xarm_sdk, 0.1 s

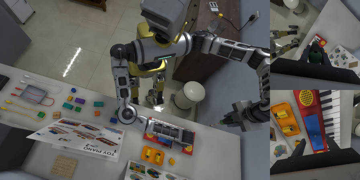R 504 -22 97, 0 0 -100, -83 56 0, 66. L 487 177 352, 0 0 -100, 98 -18 -1, 33. Base. Camera 478 -294 937, -37 16 -92, 27 96 6
right.set_servo_cartesian([504.5, -22.1, 96.8, -179.9, 0.0, -124.3])
right.set_gripper_position(507)
left.set_servo_cartesian([487.5, 177.4, 352.2, -179.7, -0.2, 79.7])
left.set_gripper_position(252)
base.move(0.0, 0.0, 0.0)

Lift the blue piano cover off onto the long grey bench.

right.set_servo_cartesian([504.2, -20.7, 76.8, -179.9, -0.1, -124.2])
left.set_servo_cartesian([487.7, 177.0, 352.4, -179.7, -0.2, 79.7])
left.set_gripper_position(175)
base.move(-0.3, 0.0, 0.0)
